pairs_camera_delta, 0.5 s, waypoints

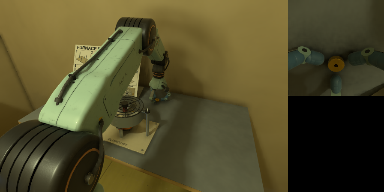R 75 24 940, -1 85 52, -100 -5 7, 40, tips 0 -28 132, 24 14 132, -24 14 133. Base. Camera 526, 0 -85 -53

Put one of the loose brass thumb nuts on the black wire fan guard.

position x=+0 y=+11 z=+7 rotation rx=+0.1 ry=+0.0 rz=+0.0 grip=-1 thumb thumb_x=+0 thumb_y=+0 thumb_z=+1 index index_x=+0 index_y=+0 index_z=+0 middle middle_x=+0 middle_y=+1 middle_z=+0 | base forward=+0 left=+0 turn_left=+0.0
